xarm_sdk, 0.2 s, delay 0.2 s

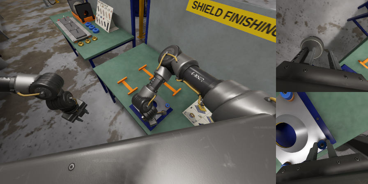R 298 -139 81, 4 -20 -98, -99 -17 0, 29. L 361 279 191, 0 0 -100, 82 -57 0, 42. Base. Head -10 58. Camera 117 -11 773, 52 -9 -85, -17 -98 0
right.set_servo_cartesian([297.7, -139.1, 80.6, -179.8, -11.7, -80.3])
right.set_gripper_position(221)
left.set_servo_cartesian([361.2, 279.1, 191.3, -179.9, -0.1, 55.2])
left.set_gripper_position(321)
base.move(0.0, 0.0, 0.0)
head.move(-10.0, 58.0)

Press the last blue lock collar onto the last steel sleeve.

right.set_servo_cartesian([298.0, -139.2, 87.2, -179.9, -11.6, -80.2])
right.set_gripper_position(0)
left.set_servo_cartesian([361.8, 279.1, 191.5, -179.8, -0.1, 55.2])
base.move(-0.2, 0.0, 0.0)
